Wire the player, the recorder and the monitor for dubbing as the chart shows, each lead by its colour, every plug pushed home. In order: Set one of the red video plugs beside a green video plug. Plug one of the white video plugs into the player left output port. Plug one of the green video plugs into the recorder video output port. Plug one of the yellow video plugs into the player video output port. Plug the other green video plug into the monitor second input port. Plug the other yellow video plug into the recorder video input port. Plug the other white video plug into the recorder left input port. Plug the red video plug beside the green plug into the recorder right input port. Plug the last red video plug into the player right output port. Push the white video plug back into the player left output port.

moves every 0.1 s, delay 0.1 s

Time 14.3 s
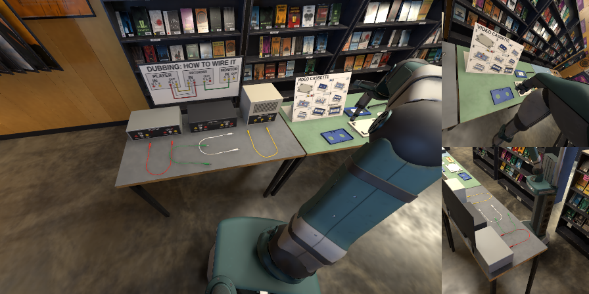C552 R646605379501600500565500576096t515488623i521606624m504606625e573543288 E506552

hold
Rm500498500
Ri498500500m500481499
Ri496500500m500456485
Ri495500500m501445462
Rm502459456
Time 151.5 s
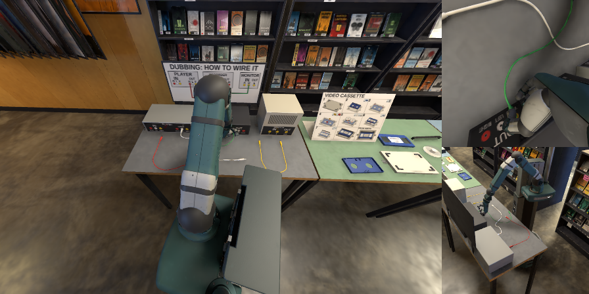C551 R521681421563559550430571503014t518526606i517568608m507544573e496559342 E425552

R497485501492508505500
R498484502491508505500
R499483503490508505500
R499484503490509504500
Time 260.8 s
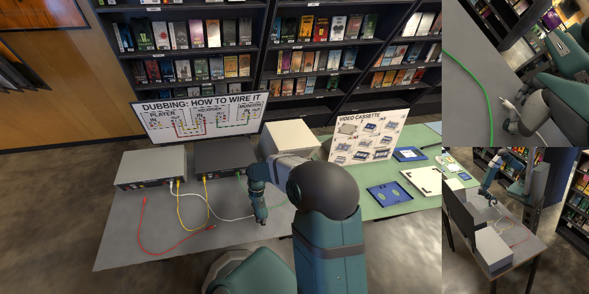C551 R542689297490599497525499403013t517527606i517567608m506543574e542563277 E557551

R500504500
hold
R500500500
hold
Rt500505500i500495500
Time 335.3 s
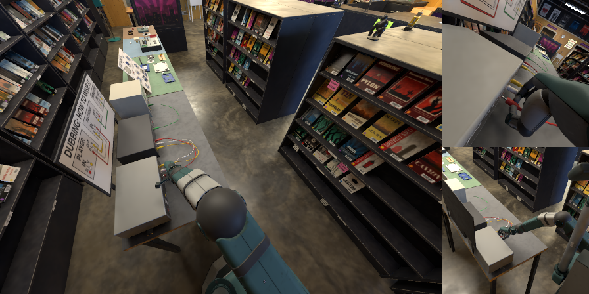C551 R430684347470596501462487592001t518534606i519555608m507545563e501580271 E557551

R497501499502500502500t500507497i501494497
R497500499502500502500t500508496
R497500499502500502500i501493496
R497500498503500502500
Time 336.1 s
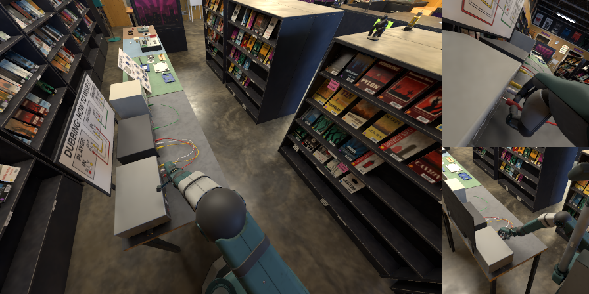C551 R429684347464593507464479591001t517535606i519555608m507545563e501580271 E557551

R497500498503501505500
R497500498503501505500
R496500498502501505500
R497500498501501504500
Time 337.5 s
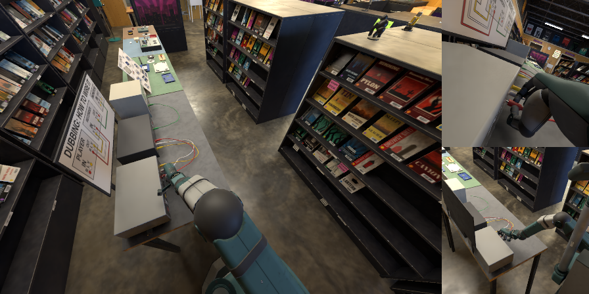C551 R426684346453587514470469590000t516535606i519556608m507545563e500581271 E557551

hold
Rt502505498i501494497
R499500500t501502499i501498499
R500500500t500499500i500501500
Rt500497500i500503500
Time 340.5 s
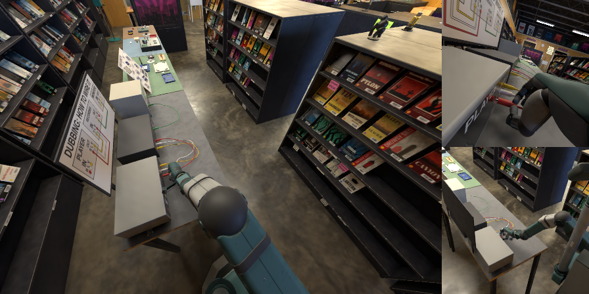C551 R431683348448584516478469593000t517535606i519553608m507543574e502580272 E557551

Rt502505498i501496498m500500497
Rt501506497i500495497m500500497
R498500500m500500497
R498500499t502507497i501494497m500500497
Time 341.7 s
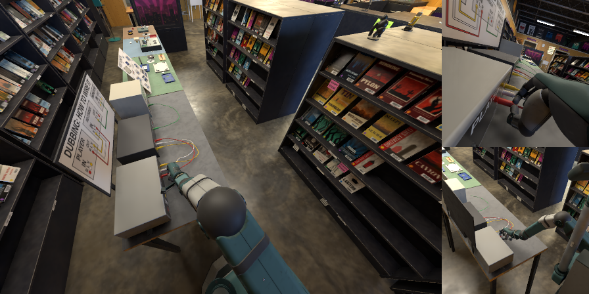C551 R430683348448584515478470593000t516536606i519553607m507544563e501581272 E557551

hold
R495500499
R494501498
R493501498
R492501497500499500500
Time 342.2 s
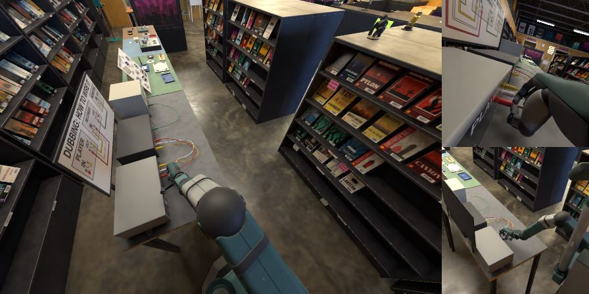C551 R429683347447584515478470593000t516536606i519553607m507544563e501581271 E557551

hold
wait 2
R495500499t502503502i500496502m500500501
R498500501501500499500t502485516i497515516m500499505
R499501501t495462519i494542519m500499506
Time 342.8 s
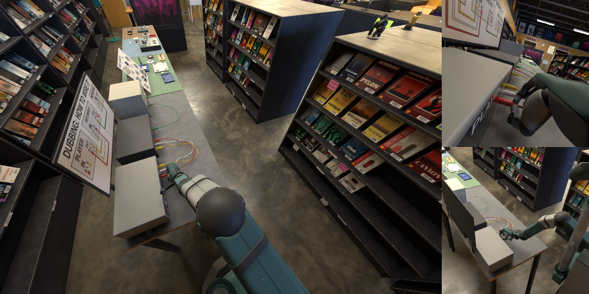C551 R429683347447583514478470593000t516537606i519554607m507544563e500581271 E557551

R499503502t496454514i496549511m499499509
R504501504t500467502i499540500m499500506
R503499509t503483497i502542492m500500505
R502495508t502488497i501545488
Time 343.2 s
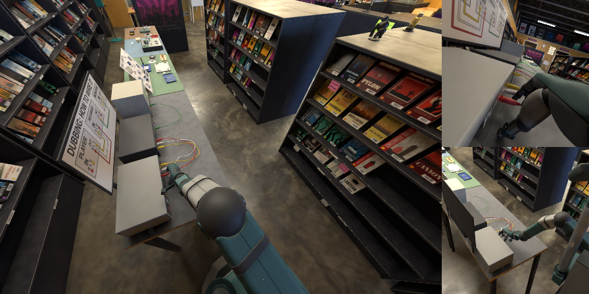C551 R430684347448584515478470593046t513498625i515575628m506543572e501581272 E557551

R501488507501500499500t499490497i503544485
R501481506t497491497i503544482
R502475505502499499500t498497499i504544480
R504474501501499497500t499502501i505536480
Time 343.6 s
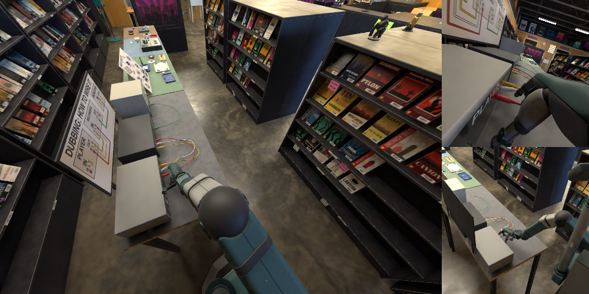C551 R432683347450585514477472593064t516486622i514588628m507543574e503578271 E557551

R508468502501499497500i505534481
R513465501501499496500i505532480
R519461501502499496500
R525457500503499496500
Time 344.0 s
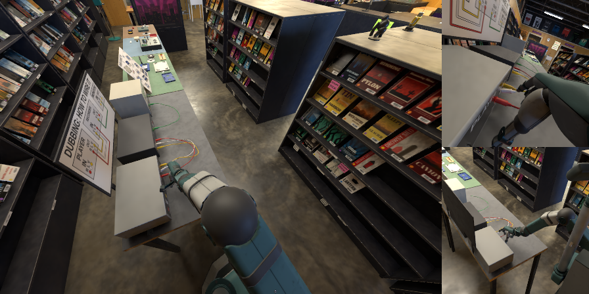C551 R435678344457590508473479594072t515487622i516605624m507543574e506572267 E557551

R531452500504499496500
R536447498505500497500i500526482
R541460490503500495500i496509493
R531478488500499494500i496483510
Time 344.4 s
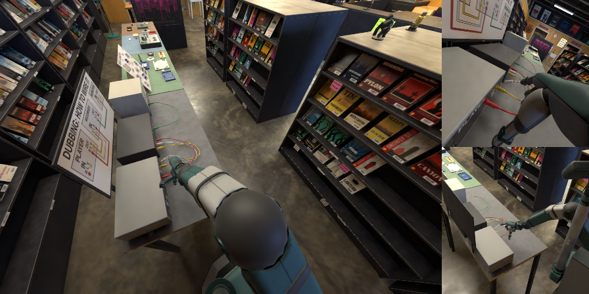C552 R445665339466594505469484594084t515487623i519629611m507543574e516559257 E557551

R522486494498498493500i497478512
R515493501496498492500i499482509
R517490496497498493500
R517486491498498495500
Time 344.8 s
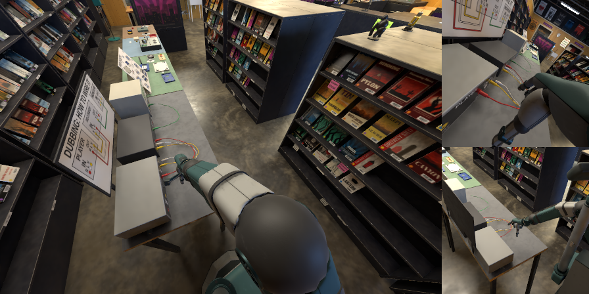C551 R453658338475597502465489593073t515487623i515607623m507543574e519554256 E557551

R515489493498499496500
R512493497498499496500
R510494496498499496500
R507495495
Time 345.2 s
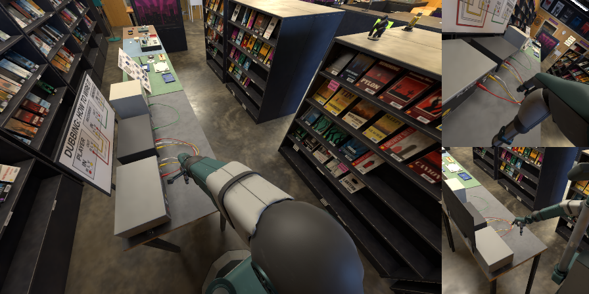C551 R458654337481598499463493593071t515487623i515604624m507543574e522550254 E557551

hold
hold
hold
hold
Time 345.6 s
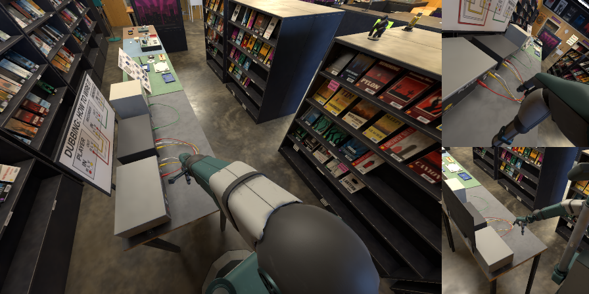C551 R461653336483599498462496593071t515487623i515604624m507543574e523549253 E557551

hold
hold
hold
hold
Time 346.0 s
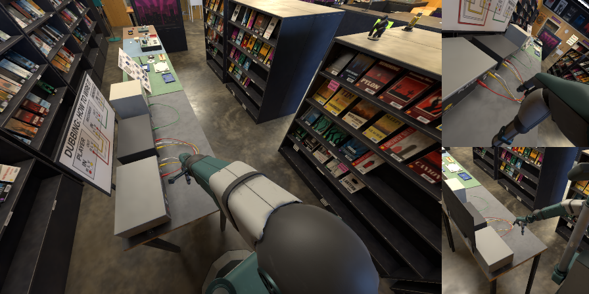C551 R460653336483599498462496593071t515487623i515604624m507543574e523549253 E557551

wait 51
B501500504
B504500512
B509500524
B513500535
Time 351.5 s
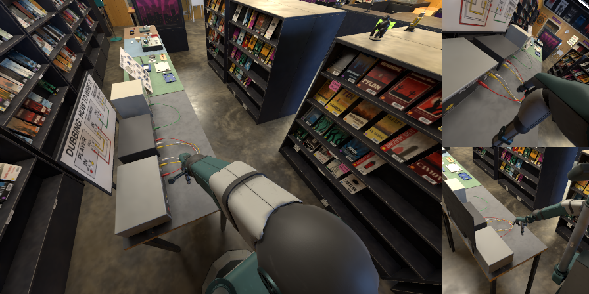C551 R460653336483599498462496593071t515487623i515604624m507543574e523549253 E557551

R500500500 B517501546
R499500499 B520501556
B523501564
B526502570
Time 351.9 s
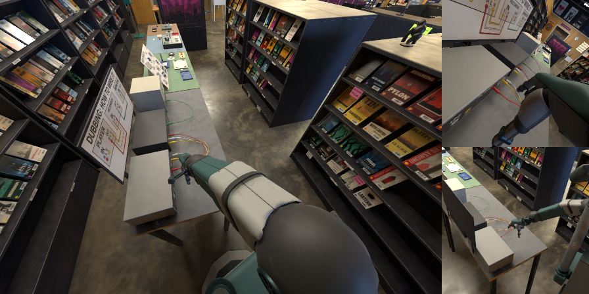C551 R460653336483599498462496592071t515487623i515604624m507543574e523549253 E557551

R500500500500499500500 B528502577
B530502581
B531502582
R500499499500500500500 B531502585
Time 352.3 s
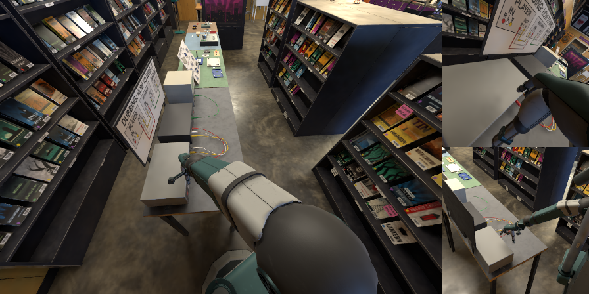C551 R460653336484599498462496592071t515487623i515604624m507543574e522549254 E557551

B531502585
R499500499 B530502582
B529502578
B526502572
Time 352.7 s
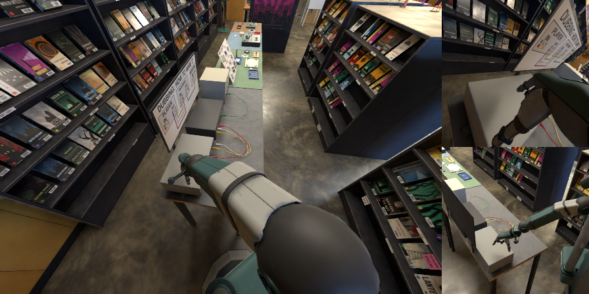C551 R460653335484599498462496592071t515487623i515604624m507543574e523549253 E557551

B524502565
R500500500 B521501555
B517501546
B513501537
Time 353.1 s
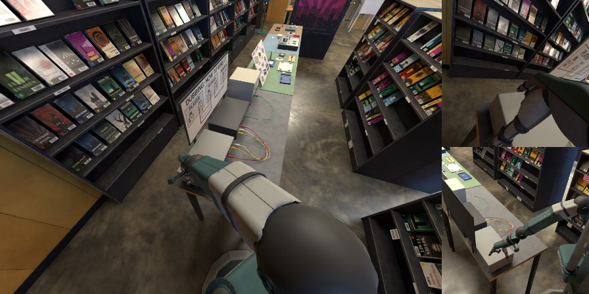C551 R460653335484599498462496592071t515487623i515604624m507543574e523549253 E557551

R500499500 B509501526
B505501513
R502499500
R501500500
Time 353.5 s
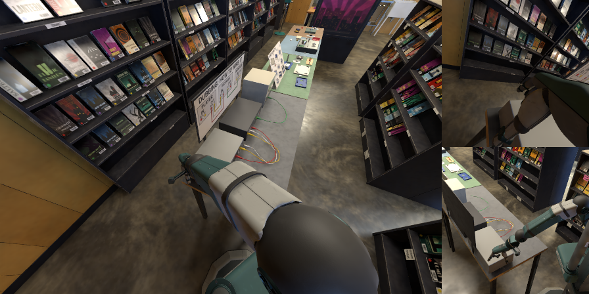C551 R460653336484599498462496592071t515487623i515604624m507543574e523549253 E557551

hold
hold
hold
hold
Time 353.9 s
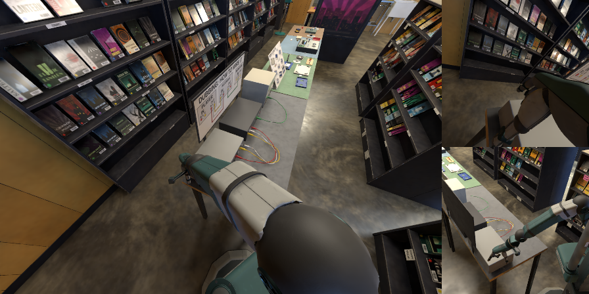C551 R461653336484599498462496592071t515487623i515604624m507543574e523549253 E557551

B500500500
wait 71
R507500503500502500500t500513502i500492501
R515500507500504500500t500517500i500487501
R519500509500505501500t500516498i500489501
R520500509500505501500t500511492i500494498
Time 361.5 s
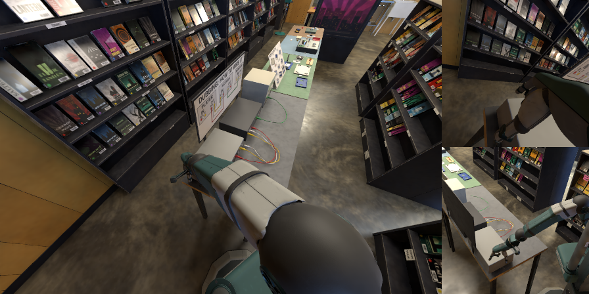C551 R463653337483599498464496593057t515498624i515596627m507543574e524549253 E557551

R521500510499505501500t501512484i500493489
R523500511499506500500t501510486i500490485
R526500511499506501500t501511490i501490484
R529500511500507501500t501511496i501490491
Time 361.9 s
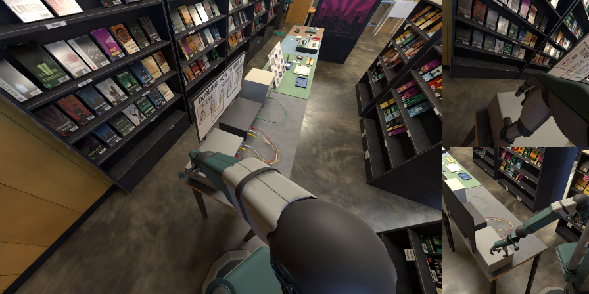C551 R470653340482598499470496595036t517513613i516584620m507543574e527549254 E557551

R532500512500508501500t501511498i501490496
R535500514499509501500t501509499i501490499
R536500517499509501500t499498500i500499499
R537500519499510501500t500501499i501496498m500500498
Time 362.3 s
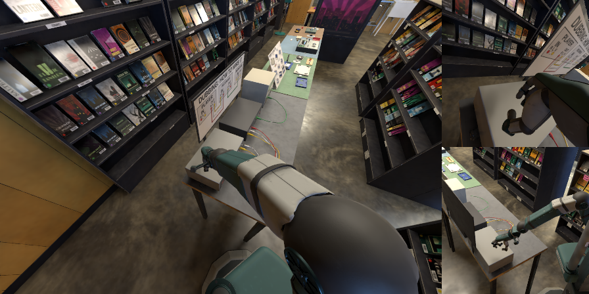C551 R483653346480598500482496598015t518527606i517570608m507543574e531548255 E557551

R539501520500510501500t500499500i501495500m500501500
R541501522500511501500t500502500i500496501
R544501523500511502500t500503500i500497501
R545502523499511502500i500498499
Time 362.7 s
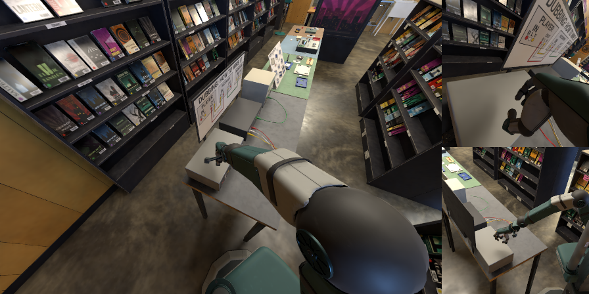C551 R498653354478598502496497600013t517527606i518565607m507544574e535549258 E557551

R546502524500511501500t501508497i502492496m500500497
R546502525500511502500t500501500i500498500m500499500
R544502527500511502500t501504499i501495499m500500499
R542502528500511502500t500497502i499504502m500500502
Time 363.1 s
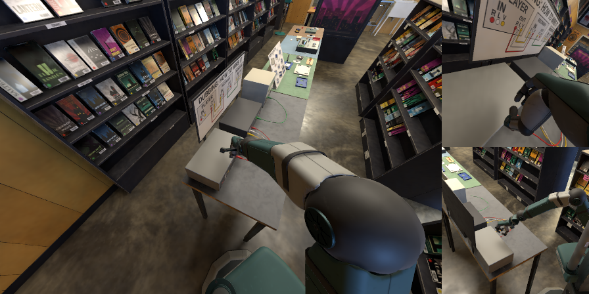C551 R516654364476597505513498599004t518532604i519560605m507544572e541551263 E557551

R540501530500510502500t500498501
R537501530500509502500
R532503531500508501500
R528507531501507501500
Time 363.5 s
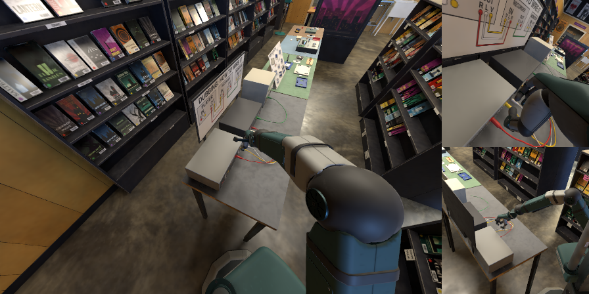C551 R531654376474596508527499596008t518530606i518563607m507544574e546556270 E557551

R524512529501506501500
R520517525501505501500
R517520521501504501500
R514521518501503501500
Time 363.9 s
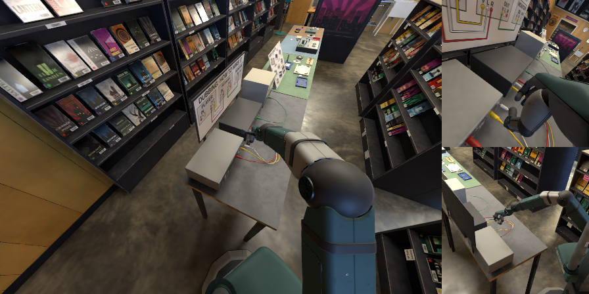C551 R541659388473596510535500594009t518530606i518564607m507544574e549565278 E557551

R512520515501503501500
R510519513
R509518512501502500500
R507517511
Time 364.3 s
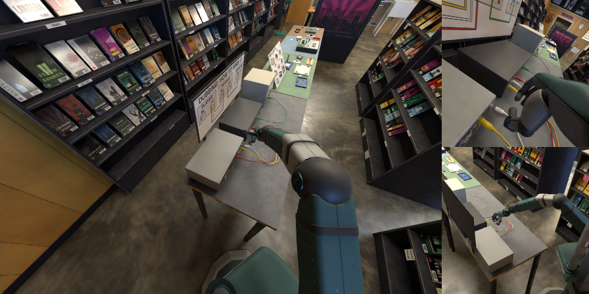C551 R545666394472595511538500592009t518530606i518564607m507544574e551573284 E557551

R506517511501502501500
R505516509
R503510505
R502504502
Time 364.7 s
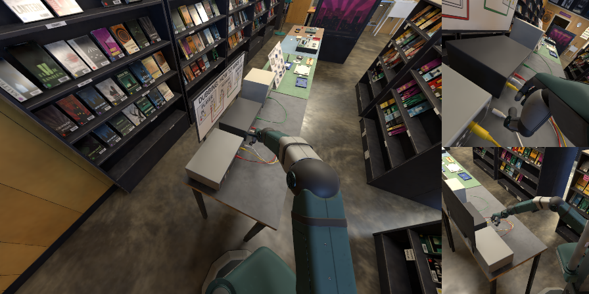C551 R548674399472595513540500591009t518530606i518564607m507544574e552581289 E557551

hold
hold
hold
R500499499
R499500499
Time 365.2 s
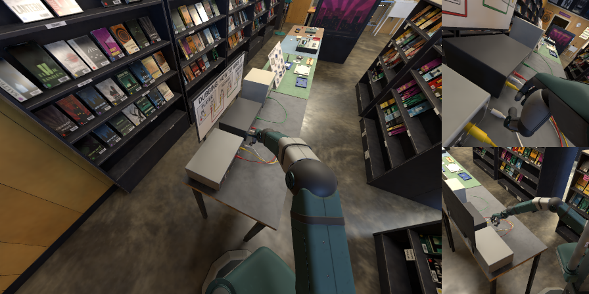C551 R549676400472595513541499591009t518530606i518564607m507544574e552582289 E557551

R499503500
R499507500500499499500
R498509500
R498511500500499499500
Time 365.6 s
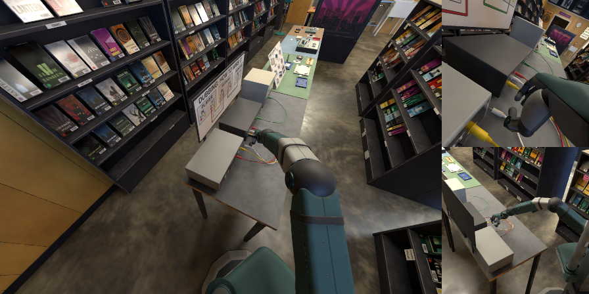C551 R548677400472595513540499592009t518530606i518564607m507544574e552582289 E557551

R498513501
R499514501500499499500
R499515500
R499516499
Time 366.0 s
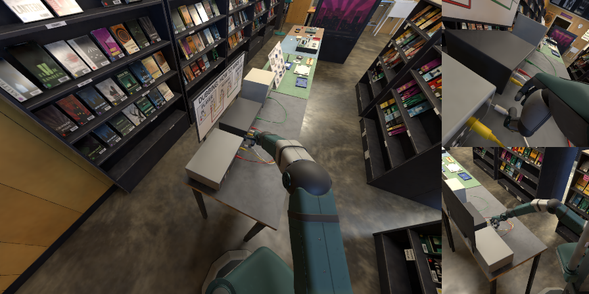C551 R548681400473595512539499592009t518530606i518564607m507544574e552586291 E557551

R500515499500500500500
R500513499
R500511499
R500509500
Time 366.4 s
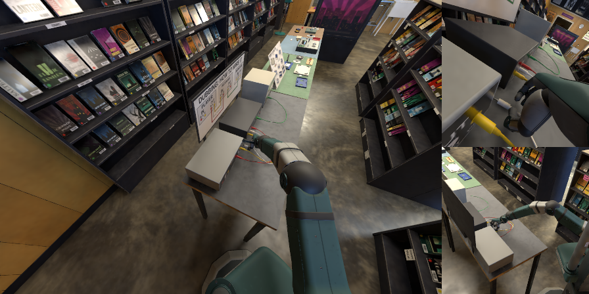C551 R547687400473596512538499592009t518530606i518564607m507544574e552589292 E557551

R500508500
R500506500
hold
hold
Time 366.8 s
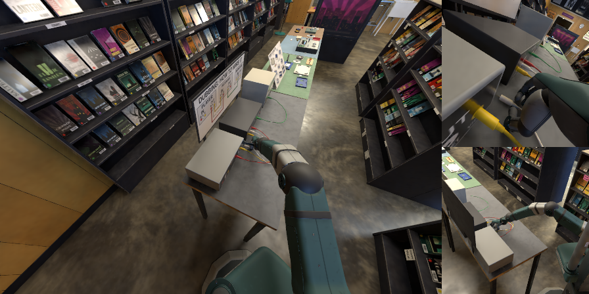C551 R547691400473596512538499592009t518530606i518564607m507544574e552592293 E557551

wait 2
R501500501
R502501501
R502502501
hold
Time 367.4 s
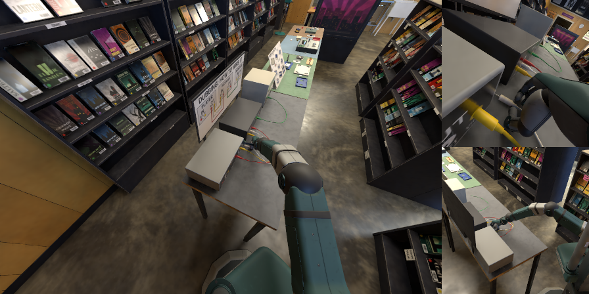C551 R548692400473596512538499592009t518530606i518564607m507544574e552592293 E557551

hold
R500500500
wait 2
Rt500505500i500496500
hold
R500500500i501496500
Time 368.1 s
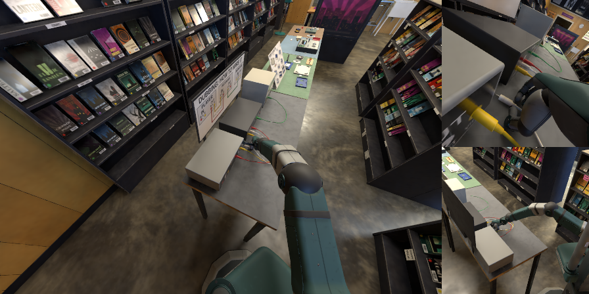C551 R548692400473596512538499592006t518532606i518562607m507544574e552593294 E557551

Ri501496500
Rt500501500i501496500
Rt500497500i500496500
Rt500496500i500496500
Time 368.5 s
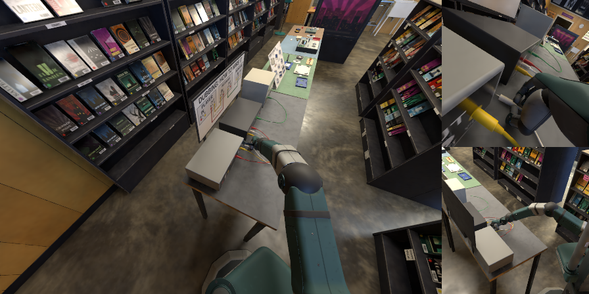C551 R548692400473596512538499592000t518535606i519557607m507544574e552593294 E557551

Ri500496500
Ri500496500
Rt500502499i500499499m500500499
Rt500504500i500498500m499500500
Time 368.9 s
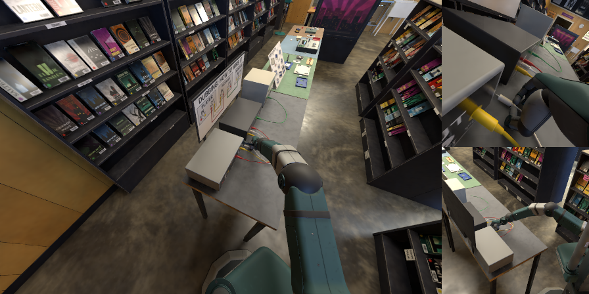C551 R548692400473596512538499592001t518532606i519553608m507544574e552593294 E557551

Rt500504500
Rt500502501i500501501
Rt500502499i500498499
Rt501504498i501496498m500500497
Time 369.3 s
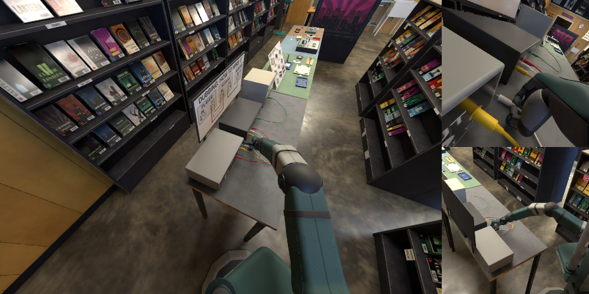C551 R548692400473596512538499592000t518535606i519553608m506544574e552593294 E557551

hold
Ri501496498m500500497
Rm500500497
Rm500500497
Rm500500497
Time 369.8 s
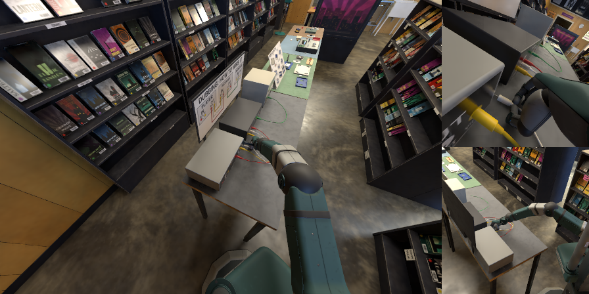C551 R548692400473596512538499592000t518535606i520552608m506544570e552593294 E557551

Rm500500497
hold
Rm500500497
hold
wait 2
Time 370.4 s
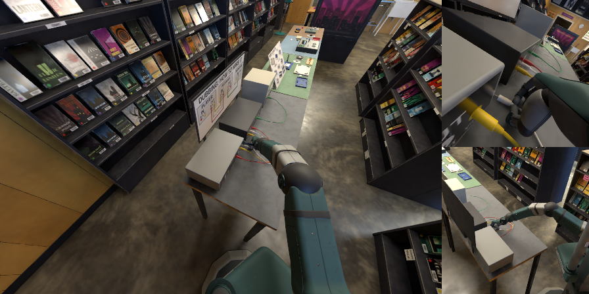C551 R548692400473596512538499592000t518535606i520552608m506544565e552593294 E557551

R500498500t500505498i500495497m500501499
R500495500
R500492499i501495497
R501491499m500500499
R502490499
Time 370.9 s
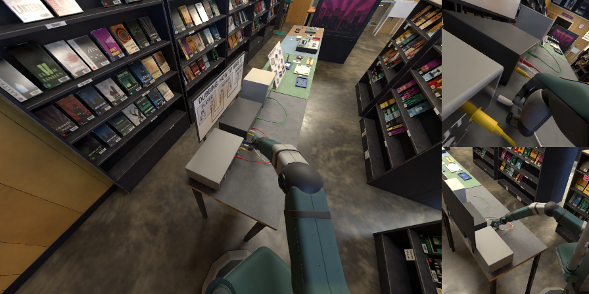C551 R548691400473596512538499592000t518536606i519551608m506545564e552591293 E557551

R503489498
R504488497499501500500
R506488497
R507489496500501500500
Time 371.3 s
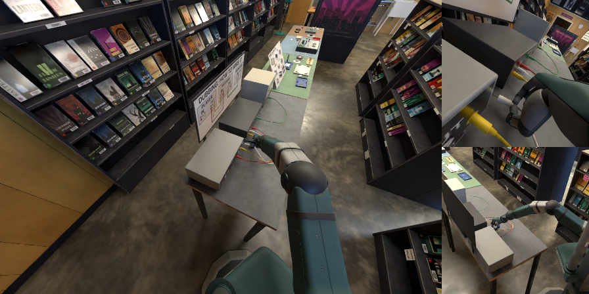C551 R549686400473596512539499592000t518536606i519551608m506545563e552588292 E557551

R507490496500501500500
R507491497500501500500
R506493497
R505494498500501500500
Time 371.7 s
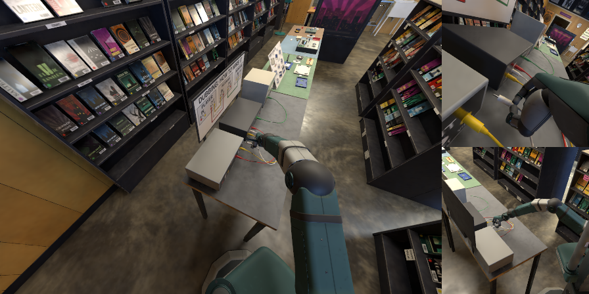C551 R551682398474596512540499592000t518536606i519551608m506545563e554584290 E557551

R504495498
R503497498
hold
hold
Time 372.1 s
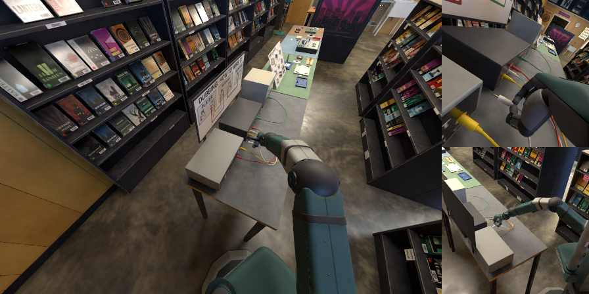C551 R553680397474596513541499591000t518536606i519551608m506545563e554583289 E557551

hold
R499498499499501501500
R498497497
R496496496498501502500
R496496495498501502500
